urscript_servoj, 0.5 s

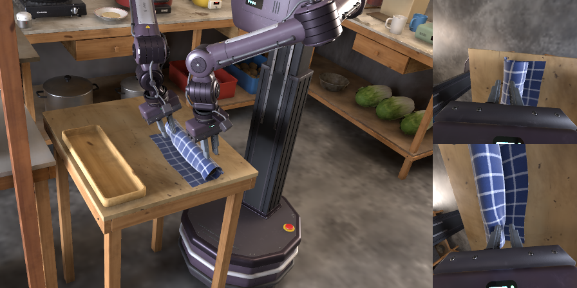R joints 81 19 -109 75 -71 17 76, 442 -74 45, -33 12 -94, 88 -33 -35, 18. L joints 91 15 -120 80 -70 15 45, 453 98 64, -22 8 -97, 91 -33 -24, 18. Torso joints 765. Camera 1340 706 774, -70 -47 -54, -61 78 12
servoj([1.4108, 0.3328, -1.9042, 1.3043, -1.2427, 0.2939, 1.3318]) # right
rq_move(213) # right
servoj([1.5840, 0.2563, -2.0923, 1.4041, -1.2230, 0.2641, 0.7926]) # left
rq_move(213) # left
set_torso([0.765])

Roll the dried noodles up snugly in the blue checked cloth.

servoj([1.4095, 0.3327, -1.9047, 1.3046, -1.2405, 0.2911, 1.3328]) # right
servoj([1.5781, 0.2540, -2.0948, 1.3975, -1.2196, 0.2628, 0.7889]) # left
